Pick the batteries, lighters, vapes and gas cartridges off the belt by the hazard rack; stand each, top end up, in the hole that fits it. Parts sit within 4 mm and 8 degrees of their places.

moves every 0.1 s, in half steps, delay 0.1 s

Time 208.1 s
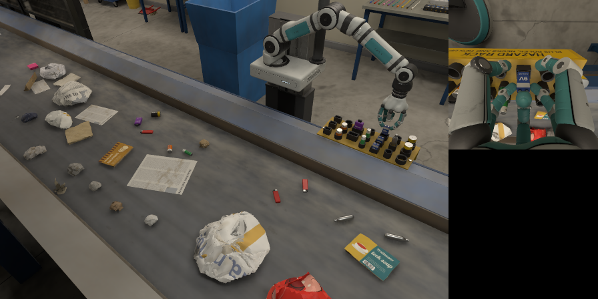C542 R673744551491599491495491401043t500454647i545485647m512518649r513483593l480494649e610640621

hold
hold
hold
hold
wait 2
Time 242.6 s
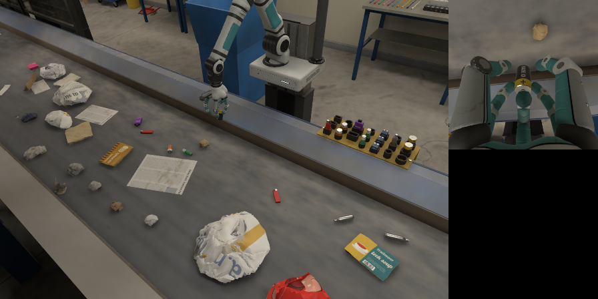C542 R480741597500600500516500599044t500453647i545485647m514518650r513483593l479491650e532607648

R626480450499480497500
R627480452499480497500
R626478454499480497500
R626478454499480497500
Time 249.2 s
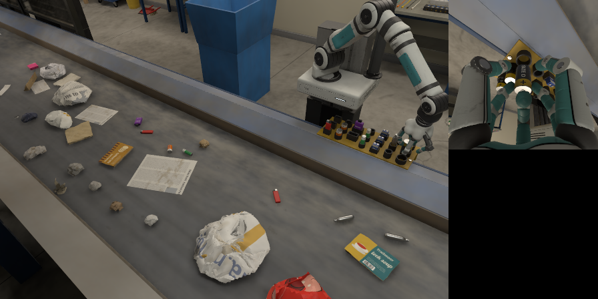C542 R676736507502596527440479577044t500453647i545485647m514518650r513483593l479491650e639623570

R499516502
R499506502
hold
hold
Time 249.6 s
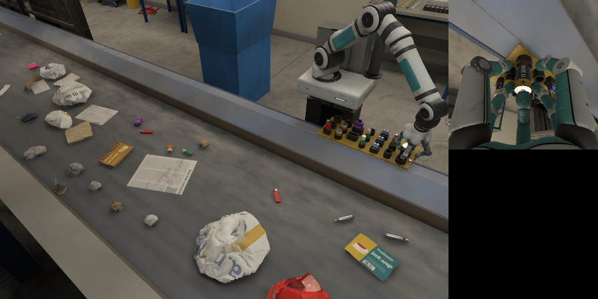C542 R676741507502596528440479577044t500453647i545485647m514518650r513483593l479491650e640625568

hold
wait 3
R498504504
R498508505
R498508505
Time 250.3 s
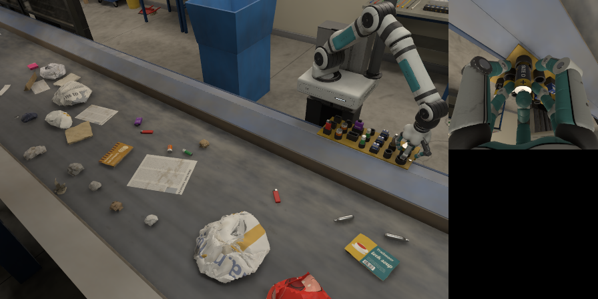C542 R676741507502596527440479577044t500453647i545485647m514518650r513483593l479491650e640625568

R498504504
R499506502
R499510502
R499518502
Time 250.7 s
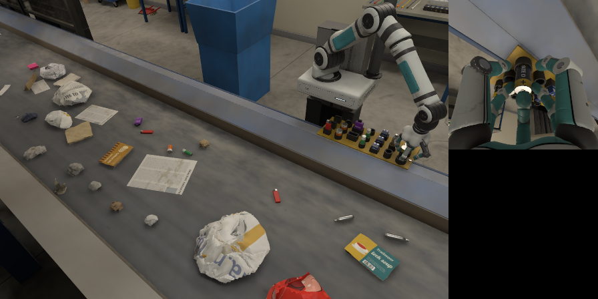C542 R676744507502596527440479577044t500453647i545485647m514518650r513483593l479491650e640626567

R499526502
R499522502
R498510504
R500500504
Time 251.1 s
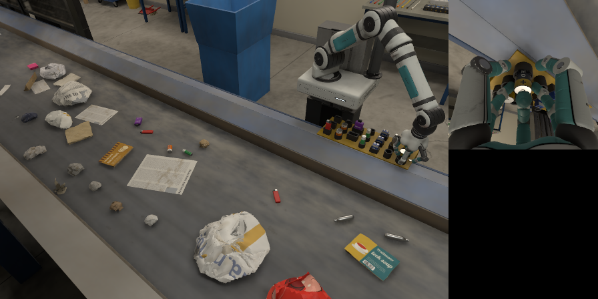C542 R676749507502596528440479577044t500453647i545485647m514518650r513483593l479491650e641628565

hold
hold
hold
Rt500516500i491503501m504506501l493498501
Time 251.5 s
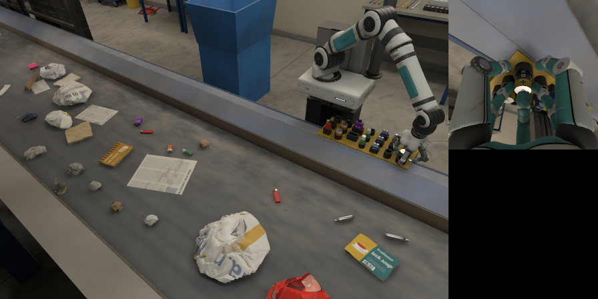C542 R676749507502596527440479577044t500453647i545485647m514518650r513483593l479491650e641628565

Rm504506500l493498500
Ri491503500
R499500502i490503499m502503499l496499499
Rm501503499l497500499
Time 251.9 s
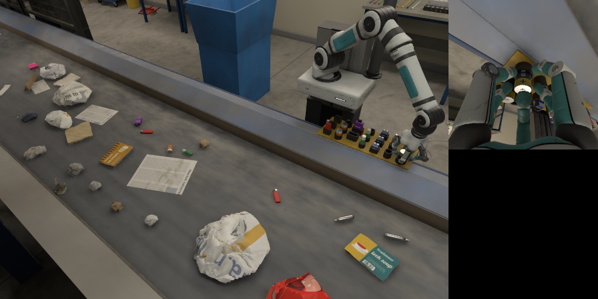C542 R676749507502596527440479577038t500469647i536488648m517523650r513483593l473489650e641628565

Rm501503499l498501499
Rm501502498l499501498
hold
Rm500499498l500501498
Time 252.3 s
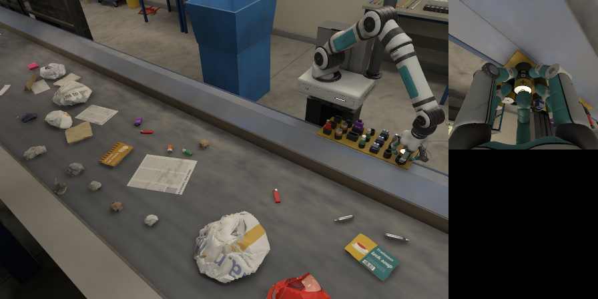C542 R676749507502596527440479577039t500469647i529490647m518525648r513483593l471490648e641628565

hold
Rl500500499
hold
R498494504
R498474504
R497452501
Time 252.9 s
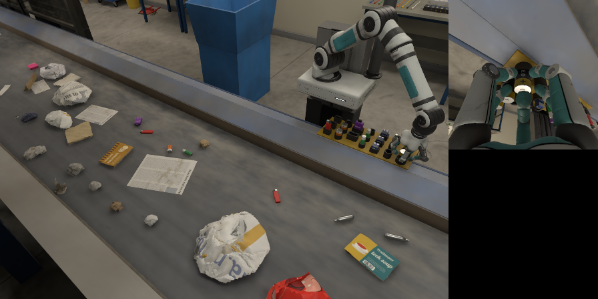C542 R676749507502596528440479577039t500469647i529490647m518524647r513483593l471491647e641628565

R495446498498496499500
R490454493496492498500
R480472480494482499500
R467488465489472500500
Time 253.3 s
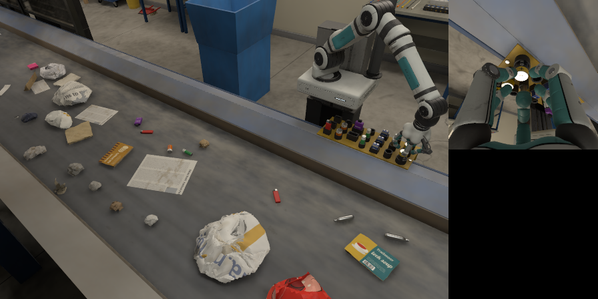C542 R674738505501597525436481575039t500469647i529490647m518524647r513483593l471491647e639624569

R448512446484456497500
R428528430476440494500
R415542426474434490500
R411548429475436488500
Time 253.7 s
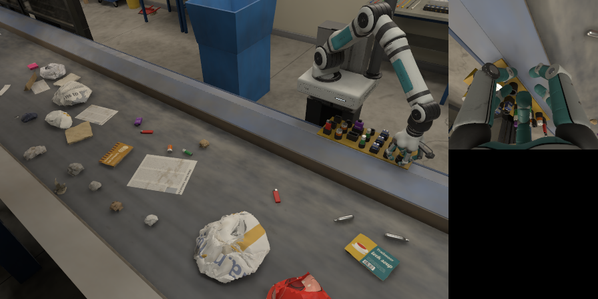C542 R662742492498599512413492549039t500469647i529490647m518524647r513483593l471490647e636624567

R411550435477438487500
R411548440479442484500
R414546448481446483500
R416542453483450484500
